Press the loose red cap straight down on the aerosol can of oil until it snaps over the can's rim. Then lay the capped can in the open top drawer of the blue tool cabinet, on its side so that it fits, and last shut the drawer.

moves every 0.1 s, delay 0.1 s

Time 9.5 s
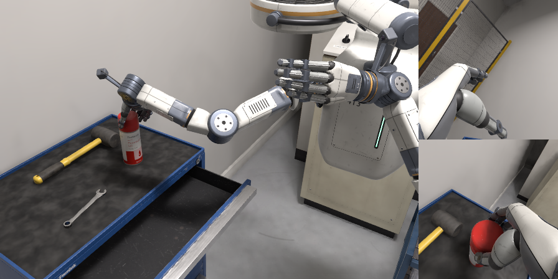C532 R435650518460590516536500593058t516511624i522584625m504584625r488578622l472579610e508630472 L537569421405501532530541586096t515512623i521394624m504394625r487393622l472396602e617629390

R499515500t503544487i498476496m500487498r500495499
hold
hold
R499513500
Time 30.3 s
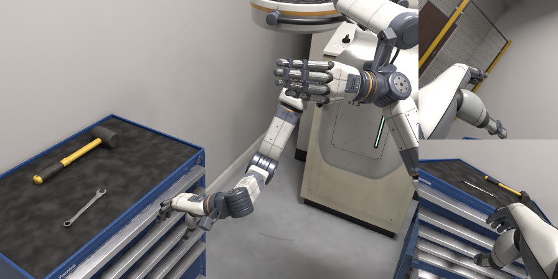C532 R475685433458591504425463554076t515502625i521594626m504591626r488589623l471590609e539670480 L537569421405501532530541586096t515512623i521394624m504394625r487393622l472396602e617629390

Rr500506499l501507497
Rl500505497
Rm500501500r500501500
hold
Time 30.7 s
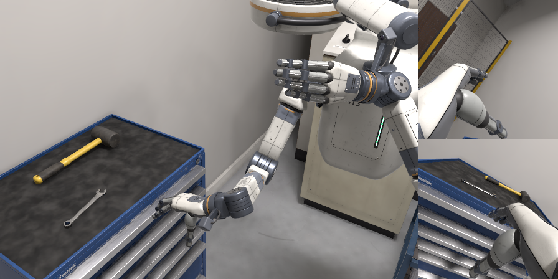C532 R475685433458591503425463554096t515488623i521605624m504606625r487607622l472602603e539670480 L537569421405501532530541586096t515512623i521394624m504394625r487393622l472396602e617629390

hold
hold
hold
hold
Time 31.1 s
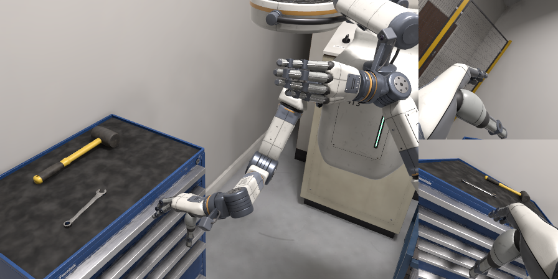C532 R475685433458591503425463554096t515488623i521605624m504606625r487607622l472602603e539670480 L537569421405501532530541586096t515512623i521394624m504394625r487393622l472396602e617629390

hold
hold
hold
hold
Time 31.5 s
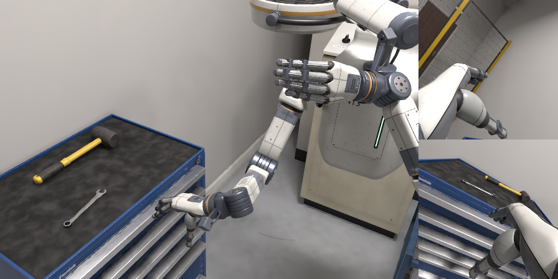C532 R475685433458591504425463554096t515488623i521605624m504606625r487607622l472602603e539670480 L537569421405501532530541586096t515512623i521394624m504394625r487393622l472396602e617629390

done
